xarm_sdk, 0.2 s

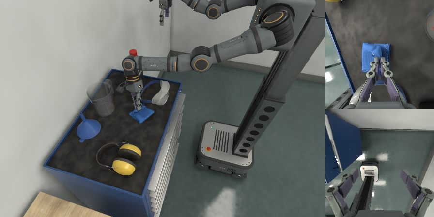R 641 -216 1141, 0 0 -100, 0 -100 0, 106. L 600 412 997, -20 34 -92, 90 -31 -31, 3. Camera 284 1013 1789, 18 -61 -77, -96 -29 0
right.set_servo_cartesian([641.1, -216.3, 1140.6, 180.0, 0.1, -0.1])
right.set_gripper_position(849)
left.set_servo_cartesian([600.1, 412.5, 996.9, -161.2, -14.1, 66.0])
left.set_gripper_position(21)

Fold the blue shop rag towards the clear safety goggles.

right.set_servo_cartesian([641.0, -216.1, 1140.7, 179.9, 0.1, 0.0])
left.set_servo_cartesian([598.7, 413.0, 996.7, -161.1, -14.1, 66.0])
left.set_gripper_position(0)
